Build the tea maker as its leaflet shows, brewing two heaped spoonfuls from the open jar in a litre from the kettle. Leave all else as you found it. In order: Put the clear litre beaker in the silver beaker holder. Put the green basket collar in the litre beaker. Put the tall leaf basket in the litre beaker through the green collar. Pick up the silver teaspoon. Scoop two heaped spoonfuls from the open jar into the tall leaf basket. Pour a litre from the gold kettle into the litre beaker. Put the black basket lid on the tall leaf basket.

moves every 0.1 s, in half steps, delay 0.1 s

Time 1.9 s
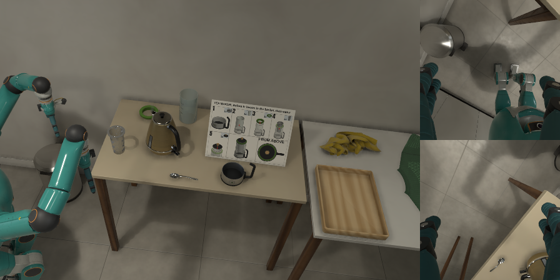C545 R405795482500600500452500588126t500425646i512574647m488574647e388772418 L341815571500600500548500412126t500575645i512426647m488426647e288792610

hold
R500496500 L500496500
R499488498e497490500 L500488500e499490498
R497478500e496478498 L499478498e496478498
R497468500e494466499 L499468498e495466496
R500460500e493460500 L500462500e495460496
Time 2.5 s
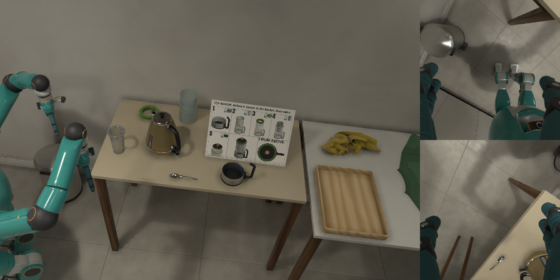C545 R404791482500600500452500588126t500425646i512574647m488574647e388769418 L341811571500600500548500412126t500575645i512426647m488426647e288789610

R500452500e492456503 L500454500502500499500e497456495
R500444500502500499500e491452504 L500444500e498452494
R500448500e491454504 L500446500e498454494
R500458500e494460502 L499456498e497460495
R500460500e494460502 L500462500e495460496
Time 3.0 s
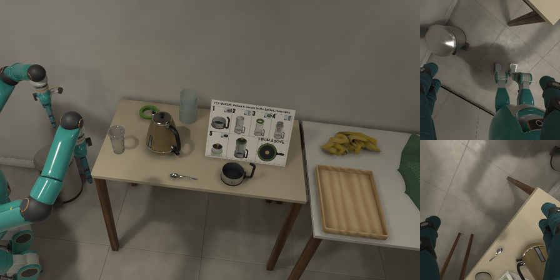C545 R404778482501600501452500588126t500425646i512574647m488574647e385757419 L341798571501600501548500412126t500575645i512426647m488426647e287777608

R499458498e494458502 L500458500e495458496
R499458498e493458500 L500458500e495460496
R500460500499500498500e494460502 L499460498e495460496
R498458501e494458502 L497458500e495460496
R497454500e493454500 L498454501e494456495
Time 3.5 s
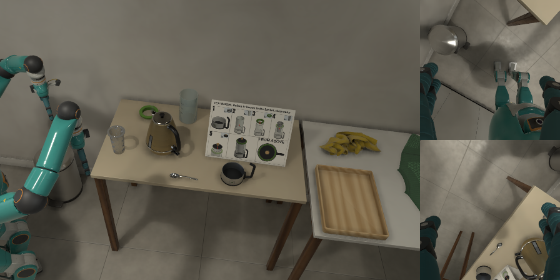C545 R404766481501600500452500588126t500425646i512574647m488574647e384746419 L341787570501600501548500412126t500575645i512426647m488426647e286766607

R499452498502500499500e492454499 L500452500500500497500e494454495
R499454498e490456500 L499454498e494454495
R499458498e491458501 L499458498e495458493
R497460500e491460501 L500460500e495460493
R498460501e491458501 L500460500e494460492
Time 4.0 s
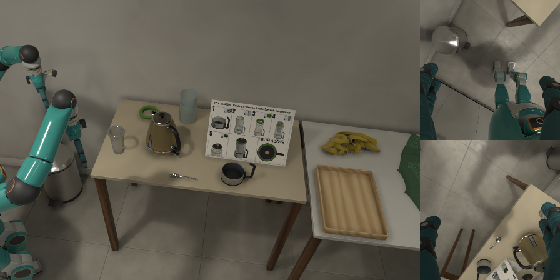C545 R403754481502600501452500588126t500425646i512574647m488574647e381734419 L340774570502600501548500412126t500575645i512426647m488426647e285754605

R500456500e487454502 L497456500e491456491
R499458498e484452499 L497458500e490456490
R499460498e483454500 L499460498e491458487
R500458500e478452503 L500458500e489456484
R501462502e477456506 L501462502e487458482
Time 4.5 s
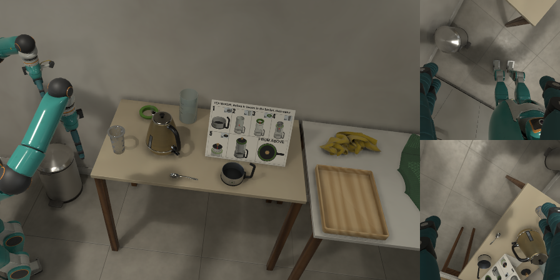C545 R403742481502600501452500588126t500425646i512574647m488574647e378722420 L340762570502600501548500412126t500575645i512426647m488426647e283742602

R504472502e475460510 L503472500e486462480
R505482504e474468511 L504482502500500500500e485466479
R507498503498500501500e486486515 L505496504500500503500e494482485
R508506504500500503500 L505504504500500503500
R508512504 L505510504
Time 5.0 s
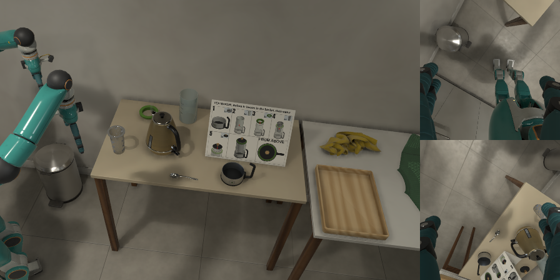C545 R404737481501600500452500588126t500425646i512574647m488574647e371712423 L341757571500600500548500412126t500575645i512426647m488426647e279733597

R501496502500500500500 L503498500500500500500
hold
hold
R495506486 L498498504502494499500
R496518473e494494460 L502504513500486500500e488490501
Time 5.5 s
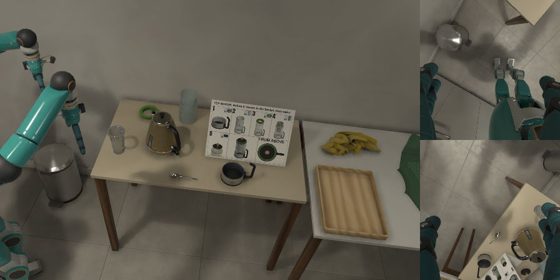C545 R404738482500600500452500588126t500425646i512574647m488574647e372713424 L341758571500600500548500412126t500575645i512426647m488426647e280734597

R494530456e488490438 L502508520500478500500e480484502
R486536441e488498423 L501508526500472497500e477482502
R482548429e493514412 L500510532500466497500e476480500
R483554424 L505510535500464500500e481476497
R487560421 L506514537500462500500e486488500
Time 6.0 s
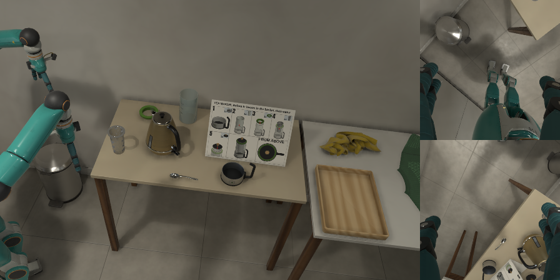C545 R402749467500600500452500588126t500425646i512574647m488574647e370714407 L342761578500600500568500427126t500575645i512426647m488426647e276730598

R488558423 L506516537500462500500e491500504
R485554423 L502516538502462499500
R481556423 L502516538502462499500
R481556423 L502514538500462500500
R485556425 L504514537500464500500
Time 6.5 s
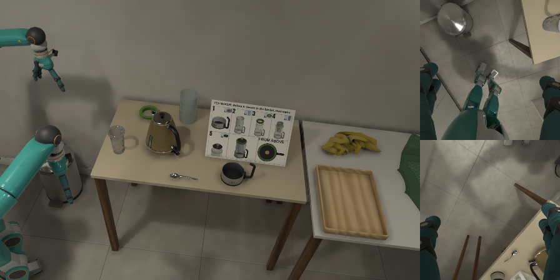C545 R397765446500600500452500588126t500425646i512574647m488574647e366723383 L343766588500600500590500456126t500575645i512426647m488426647e273730598

R486550431 L505514538502464499500
R488546440 L506514540502462499500
R489536456 L506514540500462500500
R492524471 L506516537500462500500
R495512486 L505516535502462499500
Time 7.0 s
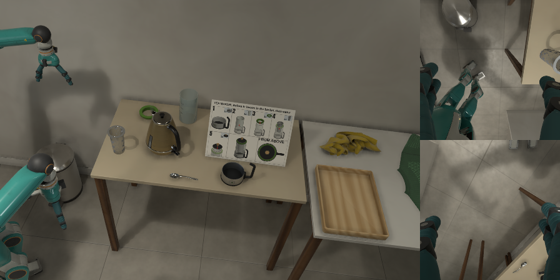C545 R394777431500600500452500588126t500425646i512574647m488574647e357731368 L345770598500600500599500489126t500575645i512426647m488426647e273732599

L504518537502464499500
L504516537500464500500
R500498500 L505516535500462500500
L506514537500462500500
L506514537500464500500
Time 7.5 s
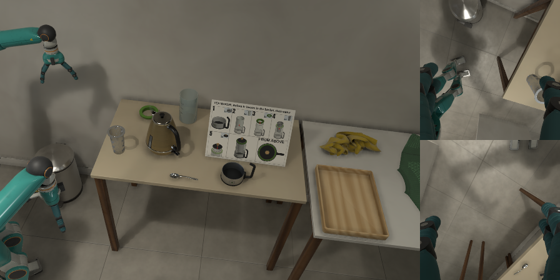C545 R394778430500600500452500588126t500425646i512574647m488574647e356732367 L346775608500600500597500525126t500575645i512426647m488426647e274734600

L507514534502464499500
L505514535503462500500
L504514537500462500500
L504516537500464500500
L504514534502466499500
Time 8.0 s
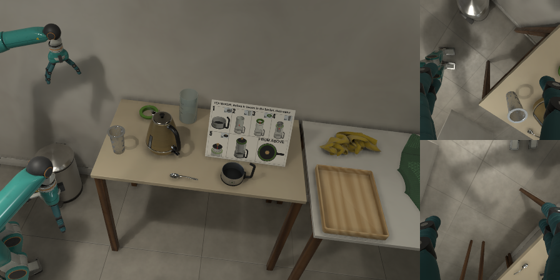C545 R394778430500600500452500588126t500425646i512574647m488574647e356732367 L347779618500600500583500556126t500575645i512426647m488426647e277736600

L505510531502470499500
L503508525500476500500
L500506517500484500500
L499502508
hold
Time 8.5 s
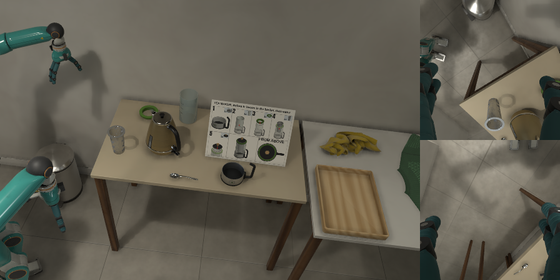C545 R394778430500600500452500588126t500425646i512574647m488574647e356732367 L348781625500600500568500573126t500575645i512426647m488426647e279738599

L500500500
hold
hold
B501498501
B504495501
B507490502
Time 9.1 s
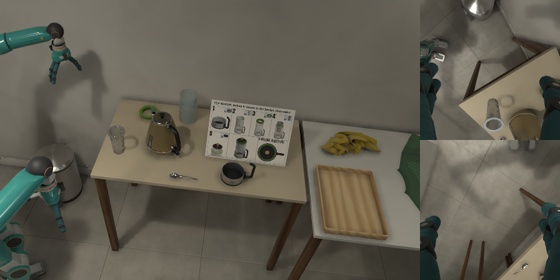C545 R394778430500600500452500588126t500425646i512574647m488574647e357732366 L348781625500600500568500573126t500575645i512426647m488426647e280738599

B510486504
B513483505
B516479505
B518476506
B520473507
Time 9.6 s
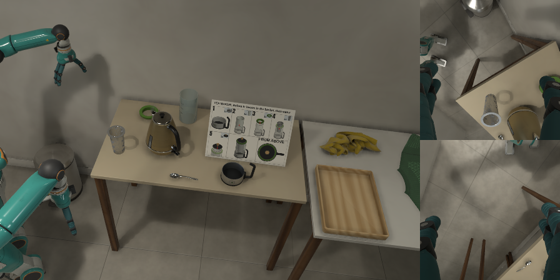C545 R405778427500600500451500587126t500425646i512574647m488574647e366732364 L356781621500600500567500574126t500575645i512426647m488426647e287738595

B522471508
B524468509
B526466509
B527464509
B528463510
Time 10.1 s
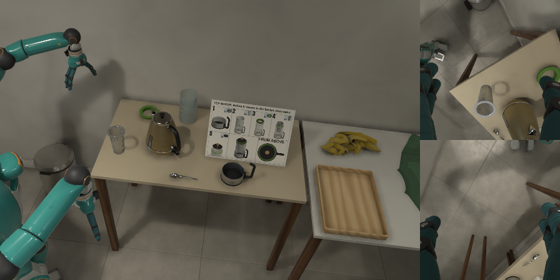C545 R426778423500600500448500585126t500425646i512574647m488574647e388732358 L371781615500600500565500576126t500575645i512426647m488426647e301738587

B529462511
B529462510
B529462510
B529462510
B528463510
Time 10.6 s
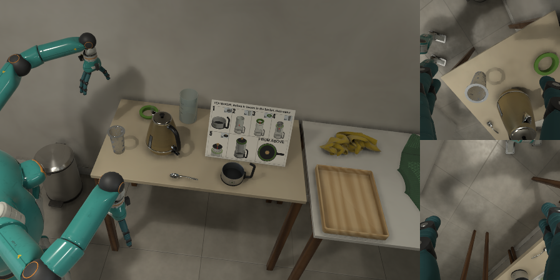C545 R451778418500600500445500583126t500425646i512574647m488574647e416732352 L389781608500600500562500579126t500575645i512426647m488426647e321738578

B527464510
L498500501 B526466509
B525467509
B523469508
B521472507
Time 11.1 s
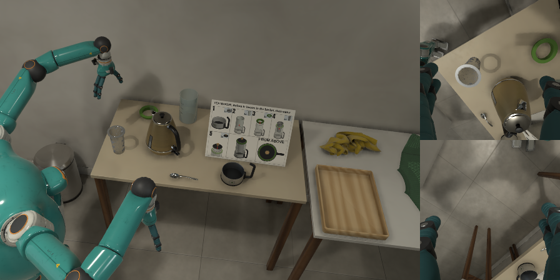C545 R477778415500600500442500581126t500425646i512574647m488574647e447732347 L407781603500600500559500581126t500575645i512426647m488426647e342738568

B518476506
B516479506
B514482505
B511485504
B508489503
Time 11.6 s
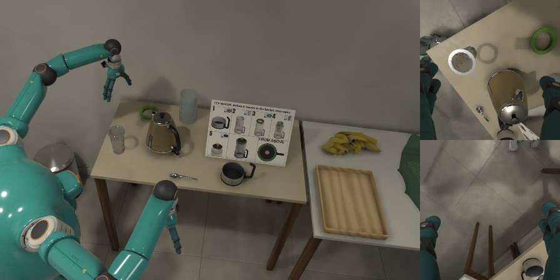C545 R490778413500600500440500580126t500425646i512574647m488574647e460732345 L416781600500600500557500582126t500575645i512426647m488426647e351738565

B505493502
R496498501
B504498501
B511495502
B521491504
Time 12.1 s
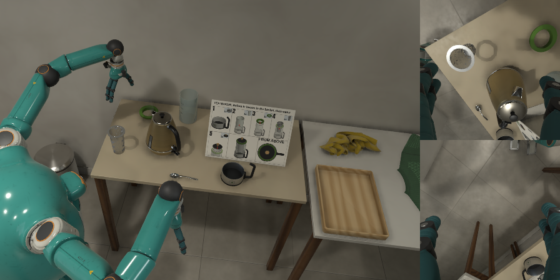C545 R493778414500600500439500580126t500425646i512574647m488574647e467732345 L419781600500600500556499583126t500575645i512426647m488426647e356738564

B530486507
B538483508
B544480510
B550477511
B556475512
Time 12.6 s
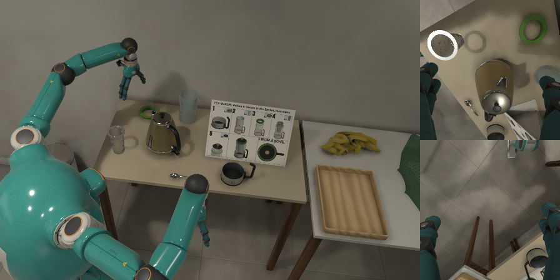C545 R514778422500600500437500578126t500425646i512574647m488574647e485732352 L434781606500600500554500584126t500575645i512426647m488426647e369738567

B560473512
B562473513
B563472514
B563472514
B562473513
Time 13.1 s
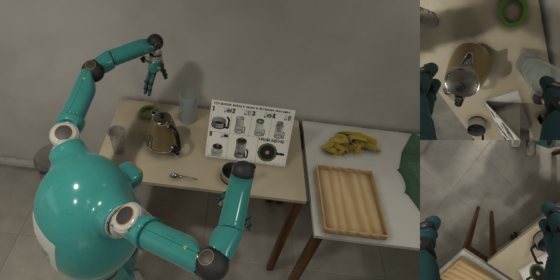C545 R550778438500600500433500575126t500425646i512574647m488574647e524732366 L461781618500600500550500587126t500575645i512426647m488426647e398738576

B559474513
B555475512
B550477511
B544481509
B537484508
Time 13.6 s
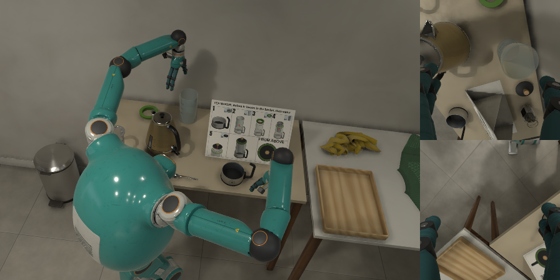C545 R583778454500600500430500572126t500425646i512574647m488574647e560732381 L486781629500600500546500589126t500575645i512426647m488426647e424738585

B529487506
B520490505
B511494503
hold
hold
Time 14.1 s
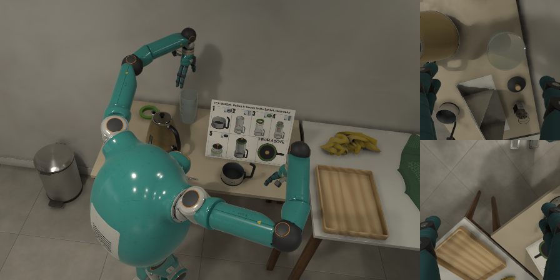C545 R595779461499600500429500570126t500425646i512574647m488574647e576732389 L495781634500600500544500590126t500575645i512426647m488426647e436738590

hold
hold
hold
hold
hold
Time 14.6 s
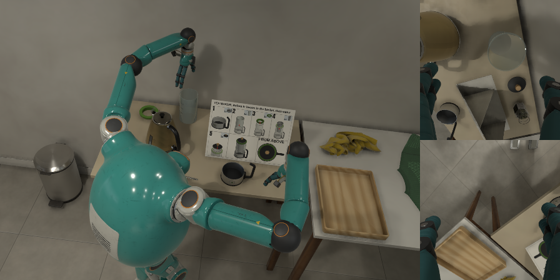C545 R594778461500600500429500570126t500425646i512574647m488574647e576732389 L494781634500600500544500590126t500575645i512426647m488426647e436738590

hold
hold
hold
L502514506
L504532512
L508554521
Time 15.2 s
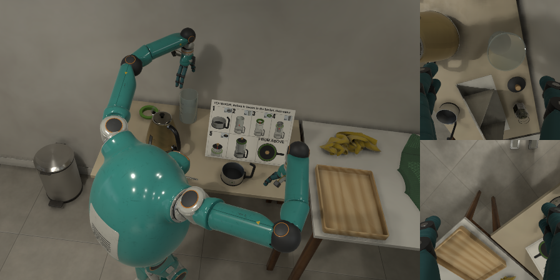C545 R594778460500600500429500570126t500425646i512574647m488574647e576732389 L494782635500600500544500590126t500575645i512426647m488426647e436738590

L512570528
L516576533500498500500
L516572533
L511554526
L505536518
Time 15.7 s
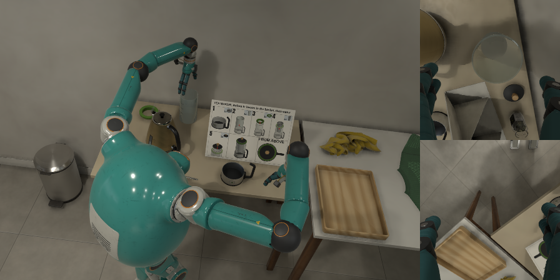C545 R594778461500600500429500570126t500425646i512574647m488574647e576732389 L498800642500600500543500590126t500575645i512426647m488426647e443747591

L501516509
hold
L500500500
hold
L500504500
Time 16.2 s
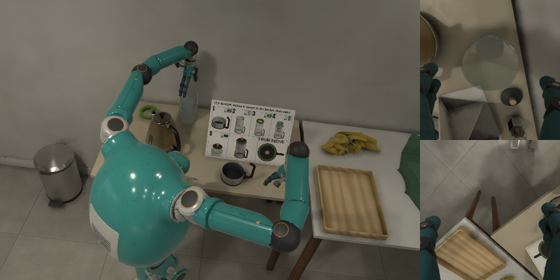C545 R594778461500600500429500570126t500425646i512574647m488574647e576732389 L498805645500600500543500590126t500575645i512426647m488426647e446750591

L500518497
L500534497
L502542499
L502544499
L502542499
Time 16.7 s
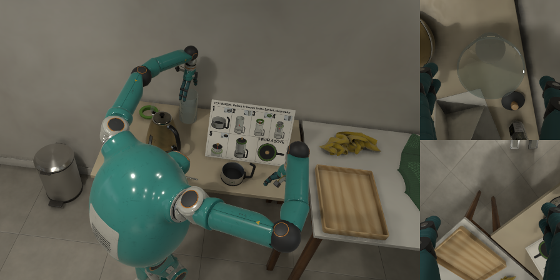C545 R594778461500600500429500570126t500425646i512574647m488574647e576732389 L499813644500600500543500590126t500575645i512426647m488426647e445754592

L501536502498500501500
L501532502
L500528500
L500518500
L500506500
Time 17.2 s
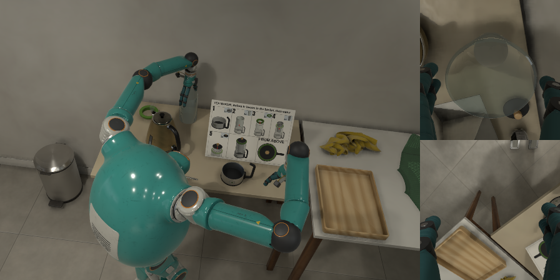C545 R594778461500600500429500570126t500425646i512574647m488574647e576732389 L499821644499600499543501590126t500575645i512426647m488426647e446758592

hold
hold
Lt500492500i500509500m500509500
Lt500488500i500512500m500512500
Lt500489500i500511500m500511500
Lt500491499i500511499m500511499
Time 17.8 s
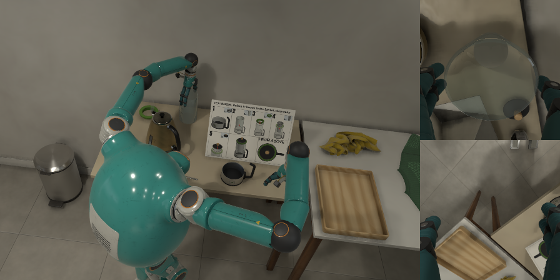C545 R594778461500600500429500570126t500425646i512574647m488574647e576732389 L499821644499600499543501590113t500566646i512436647m488436647e446758592

Lt500493500i500511500m500511500
Lt500494500i500510500m500510500
Lt500494500i500505500m500505500
Lt500499501i500505500m500504500
Lt500485502i500514501m500513501
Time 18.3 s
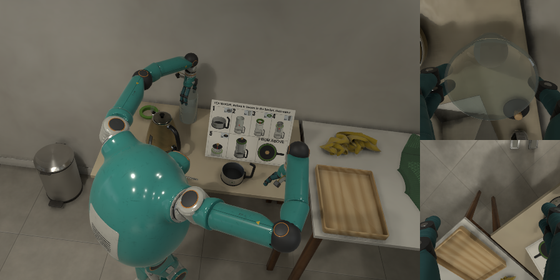C545 R594778461500600500429500570126t500425646i512574647m488574647e576732389 L499821644499600499543501590097t500559645i512445646m488446647e446758592

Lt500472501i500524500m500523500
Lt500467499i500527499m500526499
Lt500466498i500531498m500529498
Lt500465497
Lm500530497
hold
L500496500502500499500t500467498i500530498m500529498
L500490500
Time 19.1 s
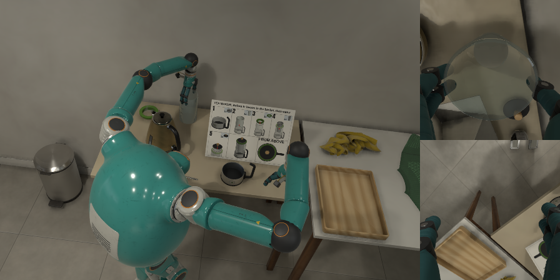C545 R594778461500600500429500570126t500425646i512574647m488574647e576732389 L499821644499600499543501590093t500557646i512446647m488447647e446758592

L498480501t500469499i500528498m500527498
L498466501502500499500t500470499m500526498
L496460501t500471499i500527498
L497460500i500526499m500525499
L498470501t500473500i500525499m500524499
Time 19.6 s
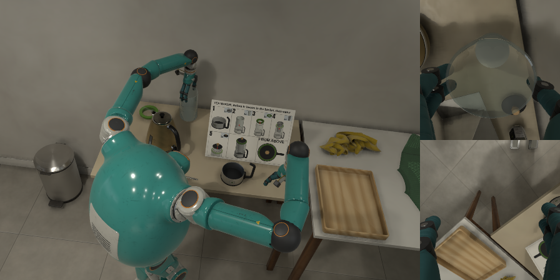C545 R594778461500600500429500570126t500425646i512574647m488574647e576732389 L498815644500600501543500590093t500558646i512446646m488448647e444755592

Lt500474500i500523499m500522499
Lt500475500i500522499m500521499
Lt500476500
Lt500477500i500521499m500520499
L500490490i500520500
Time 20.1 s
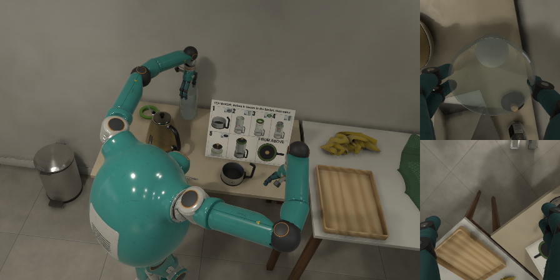C545 R594778461500600500429500570126t500425646i512574647m488574647e576732389 L498812645500600500543500590094t500558646i512447646m488448647e445753592

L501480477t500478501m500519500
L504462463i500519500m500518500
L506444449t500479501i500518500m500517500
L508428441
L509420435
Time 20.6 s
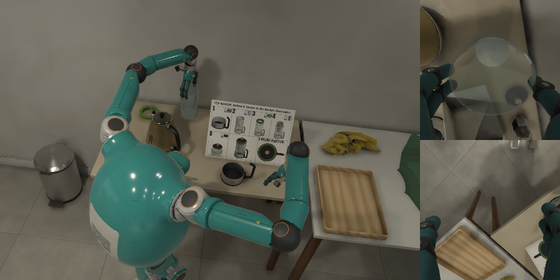C545 R594778461500600500429500570126t500425646i512574647m488574647e576732389 L499805637500600501543499590094t500559646i512447646m488448647e439748592

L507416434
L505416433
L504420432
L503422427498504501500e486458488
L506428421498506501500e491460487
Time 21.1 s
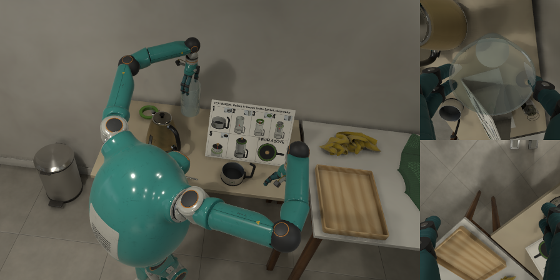C545 R594778461500600500429500570126t500425646i512574647m488574647e576732389 L500783620500600501543499590094t500559646i512447646m488448647e433738590

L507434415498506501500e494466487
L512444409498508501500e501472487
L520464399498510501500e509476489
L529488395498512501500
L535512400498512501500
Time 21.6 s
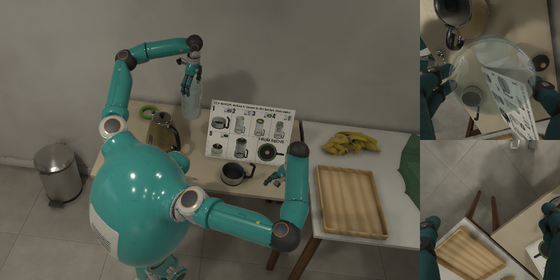C545 R594778461500600500429500570126t500425646i512574647m488574647e576732389 L503768596499600501549500587094t500559646i512447646m488448647e432729587

L544528409498512501500
L550538414497512502500
L558542423497510502500
L568544433498508501500
L572544442500508500500
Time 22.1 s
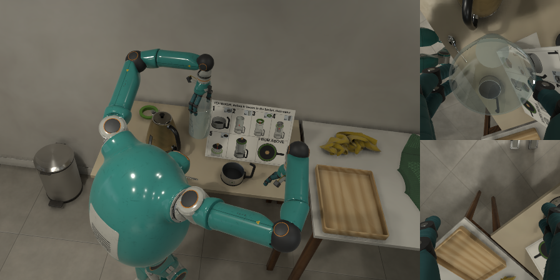C545 R594778461500600500429500570126t500425646i512574647m488574647e576732389 L517777569497600499559502581094t500559646i512447646m488448647e449730585

L573546447499506498500
L577544449499506498500e579514474
L582544450e584516466
L584542449500502500500e586520459
L584542446500502500500e584524453
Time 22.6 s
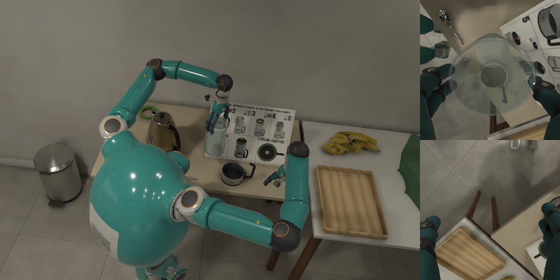C545 R594778461500600500429500570126t500425646i512574647m488574647e576732389 L536788557497600499563503578094t500559646i512447646m488448647e467734579

L578540448e578524451
L568536455e564522453
L554528465e549518458
L539520473
L525510483
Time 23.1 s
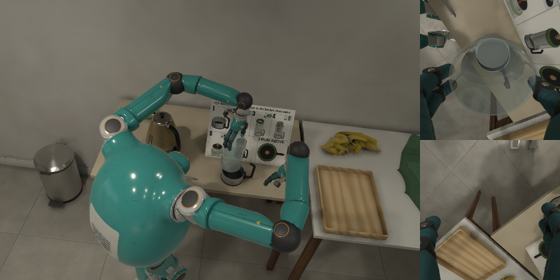C545 R594778461500600500429500570126t500425646i512574647m488574647e576732389 L556799544496600499564503577094t500559646i512447646m488448647e486740566

hold
hold
hold
hold
L500506500500500497500
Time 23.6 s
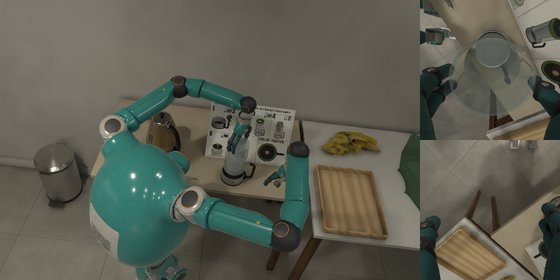C545 R594778461500600500429500570126t500425646i512574647m488574647e576732389 L559801542497600499564503577094t500559646i512447646m488448647e489742564

L498516501
L497522502
L498520501
hold
L499502498
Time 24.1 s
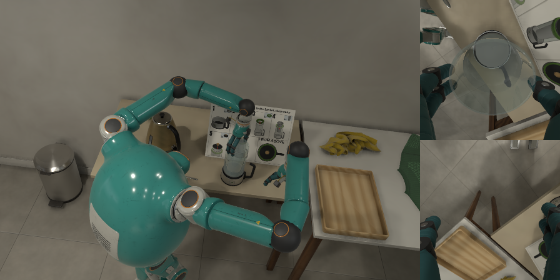C545 R594778461500600500429500570126t500425646i512574647m488574647e576732389 L558805542498600499564502577094t500559646i512447646m488448647e488744565

hold
hold
hold
L500502500
L497508500
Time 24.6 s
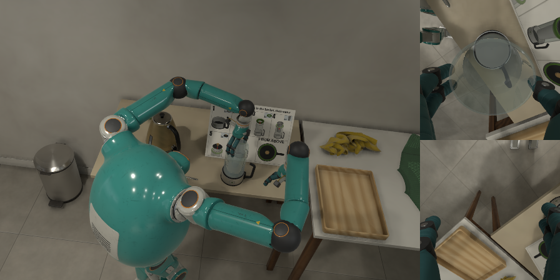C545 R594778461500600500429500570126t500425646i512574647m488574647e576732389 L558806542498600499564502577094t500559646i512447646m488448647e488744565

L497512500
L499510498
L499510498
L500508500
L502508499
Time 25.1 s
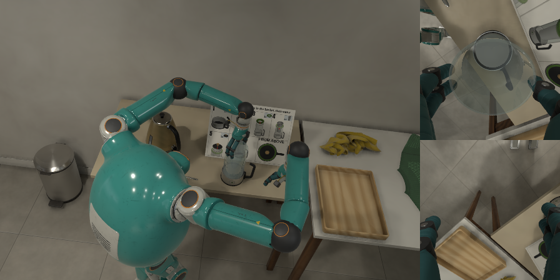C545 R594778461500600500429500570126t500425646i512574647m488574647e576732389 L558809542498600499564502577094t500559646i512447646m488448647e488745566

L502508499
L500508500
L499508498
L499510498
L500512500
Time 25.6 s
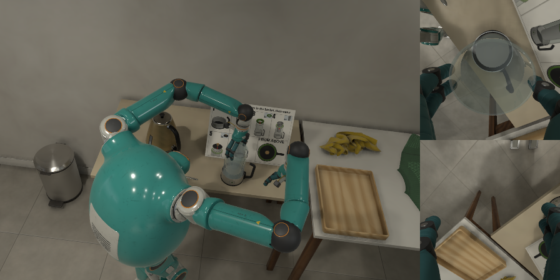C545 R594778461500600500429500570126t500425646i512574647m488574647e576732389 L558812542498600499564502577094t500559646i512447646m488448647e489747566

L498510501
L498510501
L500508500
L502508499
L502508499
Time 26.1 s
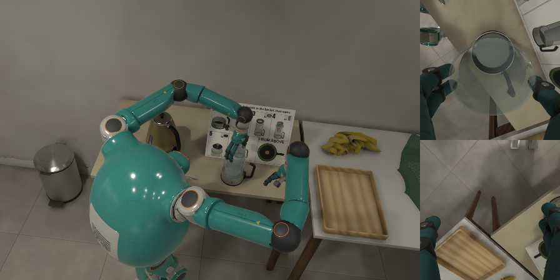C545 R594778461500600500429500570126t500425646i512574647m488574647e576732389 L558815542498600499564502577094t500559646i512447646m488448647e489749566

L500510497
L499510498
L497510500
L498510501
R500500500 L500498500
